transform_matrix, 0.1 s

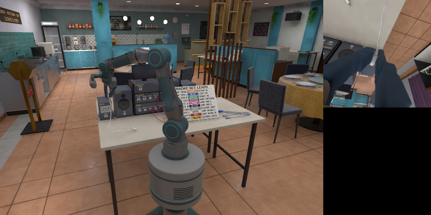R 415 404 1091, 38 10 -92, -15 99 5, 9. Base. Camera -964 276 1511, 92 -18 -36, -19 -98 -1
matrix: -0.911 -0.150 0.385 0.415 -0.120 0.988 0.102 0.404 -0.395 0.047 -0.917 1.091; gripper: 0.009
base: 0.000 0.000 0.000

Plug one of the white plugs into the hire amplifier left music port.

matrix: -0.905 -0.146 0.400 0.410 -0.111 0.988 0.109 0.390 -0.411 0.055 -0.910 1.127; gripper: 0.005
